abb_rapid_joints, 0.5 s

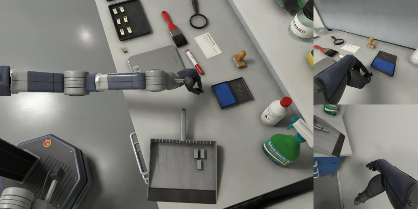R joints -13 68 -22 75 4 -107 30, 592 6 173, 0 0 -100, 100 0 0, 96, tips 15 -12 123, 21 106 124, 4 106 125, -13 107 122, -28 104 102. L joints 37 68 -26 36 -4 -60 88, 693 602 64, 57 3 -82, 5 -100 0, 1, tips 15 -35 124, 16 -59 126, 6 -45 64, -10 -42 57, -22 -41 52. Torso joints 521. Camera 781 114 979, -21 35 -91, 89 45 -2
T_ROB_R: MoveAbsJ [-13.3,68.0,-22.0,74.5,4.0,-106.9,30.4], vmax, fine, tool0;
T_ROB_R: g_MoveTo 96.0;
T_ROB_R: Set_thumb [14.9,-11.9,123.1];
T_ROB_R: Set_index [21.1,105.6,124.2];
T_ROB_R: Set_middle [3.9,106.2,125.3];
T_ROB_R: Set_ring [-12.6,106.7,121.6];
T_ROB_R: Set_little [-28.2,104.3,102.2];
T_ROB_L: MoveAbsJ [37.0,68.1,-25.9,36.1,-4.5,-60.4,88.3], vmax, fine, tool0;
T_ROB_L: g_MoveTo 1.4;
T_ROB_L: Set_thumb [15.4,-35.4,124.3];
T_ROB_L: Set_index [15.7,-58.8,125.6];
T_ROB_L: Set_middle [6.3,-44.9,64.2];
T_ROB_L: Set_ring [-10.2,-41.6,57.1];
T_ROB_L: Set_little [-21.6,-41.2,51.7];
Set_torso [520.7];

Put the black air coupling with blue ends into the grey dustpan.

T_ROB_L: MoveAbsJ [33.3,68.8,-29.4,45.2,-4.0,-71.8,89.0], vmax, fine, tool0;
T_ROB_L: g_MoveTo 0.0;
T_ROB_L: Set_thumb [15.9,-43.5,121.8];
T_ROB_L: Set_index [16.7,-51.2,122.5];
T_ROB_L: Set_middle [6.3,-45.0,64.2];
T_ROB_L: Set_ring [-10.4,-41.8,57.0];
T_ROB_L: Set_little [-21.0,-40.4,52.3];
